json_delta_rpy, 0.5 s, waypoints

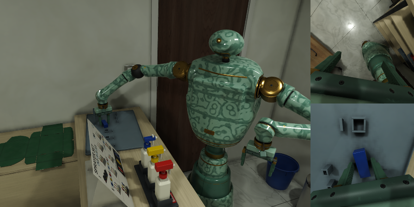R 256 -721 876, 0 0 -100, 89 -45 0, 45. L 269 282 991, 0 0 -100, 0 -100 0, 110. Base. Camera 1215 376 1694, -74 -52 -42, -58 82 1

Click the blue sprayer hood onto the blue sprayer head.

{"right": {"position": {"x": 0.1, "y": -0.2, "z": -2.4}, "rotation": {"roll": -0.1, "pitch": 0.0, "yaw": 0.5}, "grip": 0.05}, "left": {"position": {"x": -0.1, "y": 0.1, "z": 0.0}}, "base": {"forward": -0.1, "left": 0.1, "turn_left": 0.0}}
